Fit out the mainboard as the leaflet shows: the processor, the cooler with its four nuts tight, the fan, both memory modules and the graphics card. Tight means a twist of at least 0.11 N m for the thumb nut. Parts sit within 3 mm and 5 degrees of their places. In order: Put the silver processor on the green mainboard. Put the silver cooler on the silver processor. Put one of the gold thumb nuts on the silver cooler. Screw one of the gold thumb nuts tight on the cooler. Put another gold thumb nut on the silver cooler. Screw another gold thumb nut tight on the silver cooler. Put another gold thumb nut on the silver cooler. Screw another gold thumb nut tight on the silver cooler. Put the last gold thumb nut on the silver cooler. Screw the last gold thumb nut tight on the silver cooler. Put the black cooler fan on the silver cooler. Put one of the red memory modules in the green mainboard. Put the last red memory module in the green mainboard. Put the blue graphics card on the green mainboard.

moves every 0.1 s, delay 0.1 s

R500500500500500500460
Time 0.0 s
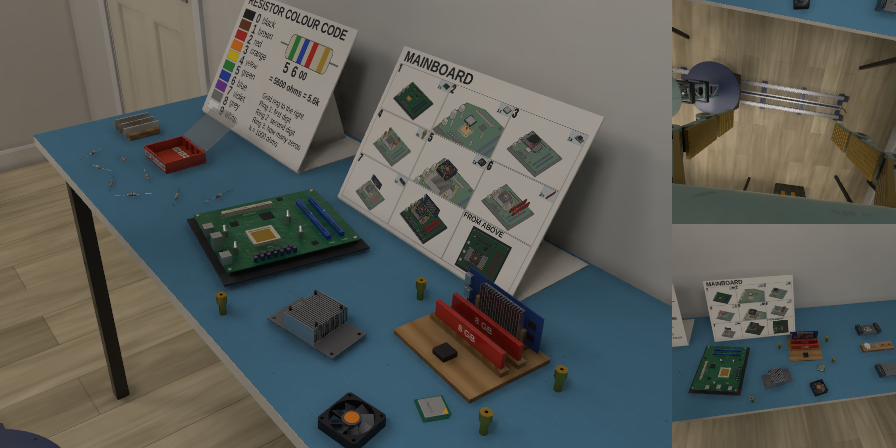C530 R427574343498600498560499420176e377403403

R503501501500500500460
R507502504500501500460
R514504509500502500460
R522507514500503500460
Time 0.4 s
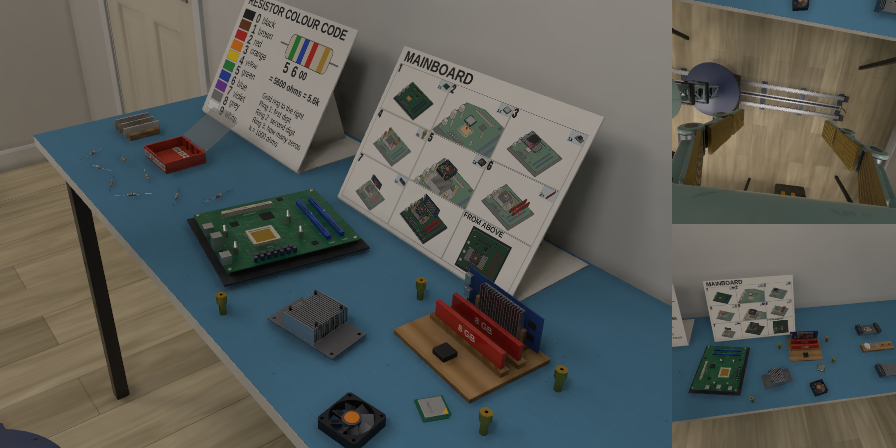C530 R429575344498600498559499419140e378403403

R529509519500503500467
R534511522500504500500
R536510524500504499500
R537510524500504499500
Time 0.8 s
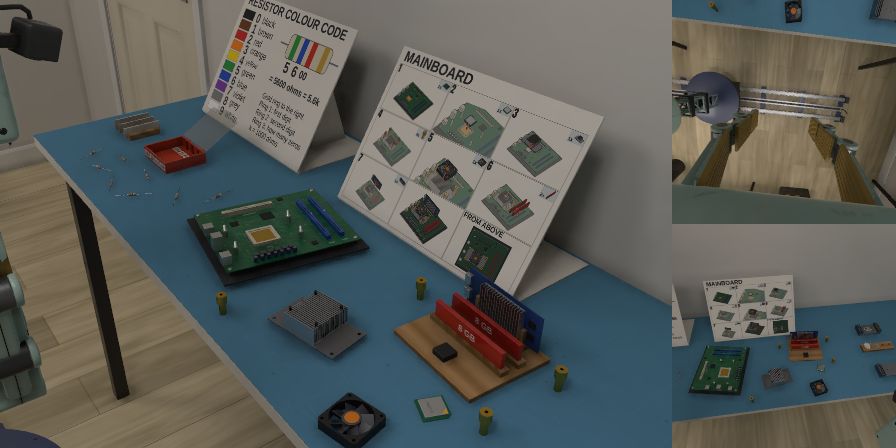C530 R441579352497600498555500416100e386405406

R538510524500504499500
R539510525501504499500
R539511525501504499500
R538511523501505498500
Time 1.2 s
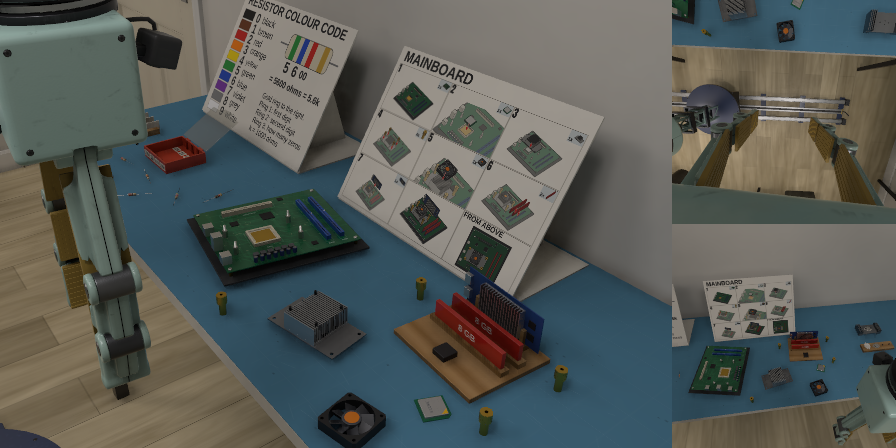C530 R457583362496600498550500413100e397409409

R538512523500505498500
R538513523501504498500
R539513524501504498500
R539513523501504498500
